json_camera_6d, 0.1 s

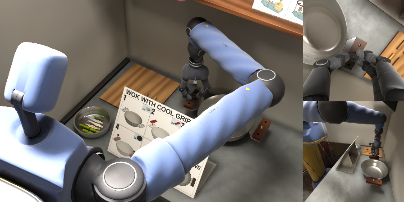R 184 -29 1979, 2 69 73, -99 -10 11, 17, tips 0 -23 177, 15 17 178, -15 16 178. Base. Camera 1549, -1 -68 -73
{"arm": {"position": [0.184, -0.029, 1.979], "rotation": [-0.147, 0.721, -0.677, -0.989, -0.097, 0.112], "gripper": 0.017, "thumb": [0.000, -0.023, 0.177], "index": [0.015, 0.017, 0.178], "middle": [-0.015, 0.016, 0.178]}, "base": [0.000, 0.000, 0.000]}

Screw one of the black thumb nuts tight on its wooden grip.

{"arm": {"position": [0.184, -0.030, 1.979], "rotation": [0.070, 0.721, -0.690, -0.997, 0.059, -0.039], "gripper": 0.002, "thumb": [0.000, -0.016, 0.175], "index": [0.015, 0.012, 0.177], "middle": [-0.015, 0.012, 0.177]}, "base": [0.000, 0.000, 0.000]}
